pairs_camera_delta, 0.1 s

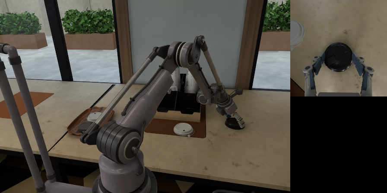R 440 118 1043, 55 64 54, 39 37 -84, 78. Camera 593, -5 -91 -42

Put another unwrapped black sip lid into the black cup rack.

position x=+0 y=+1 z=+1 rotation rx=-0.1 ry=+0.0 rz=+0.1 grip=-5
